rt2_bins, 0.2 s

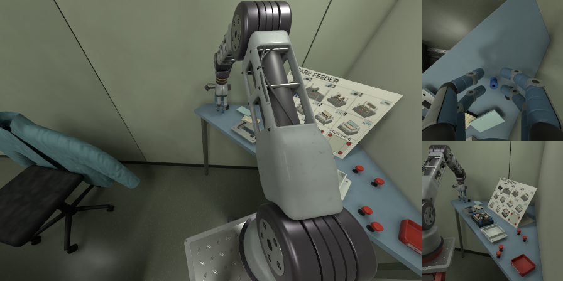R 993 -111 48, 0 0 -100, 99 -17 0, 27, tips 18 -22 147, 18 21 146, -18 22 147, -18 -22 147. Base. Camera 307 166 527, 66 -21 -73, -30 -95 0

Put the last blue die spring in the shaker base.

0 129 128 119 128 128 135 200 128 128 128 128 128 128 128 128 128 128 128 128 128 128 128
